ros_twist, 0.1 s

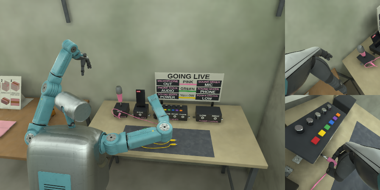R 572 -448 27, 19 39 -90, -4 -92 -40, 1, tips 18 35 105, 19 57 108, 6 44 63. L 542 29 446, 0 0 -100, -100 0 0, 96, tips 15 12 123, 21 -106 124, 4 -106 125. Base. Camera -618 -588 967, 84 17 -51, 17 -98 -6

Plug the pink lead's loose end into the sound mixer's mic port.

right_twist: {linear: {x: 0.011, y: 0.002, z: -0.002}, angular: {x: 0.00, y: 0.00, z: 0.00}}
right_gripper: {position: 0.000}
right_thumb: {thumb_x: 0.000, thumb_y: 0.000, thumb_z: 0.000}
right_index: {index_x: 0.000, index_y: 0.000, index_z: 0.000}
right_middle: {middle_x: 0.000, middle_y: 0.000, middle_z: 0.000}
left_twist: {linear: {x: 0.000, y: 0.000, z: 0.000}, angular: {x: 0.00, y: 0.00, z: 0.00}}
left_gripper: {position: 0.096}
left_thumb: {thumb_x: 0.000, thumb_y: 0.000, thumb_z: 0.000}
left_index: {index_x: 0.000, index_y: 0.000, index_z: 0.000}
left_middle: {middle_x: 0.000, middle_y: 0.000, middle_z: 0.000}
cmd_vel: {linear: {x: 0.000, y: 0.000}, angular: {z: 0.00}}
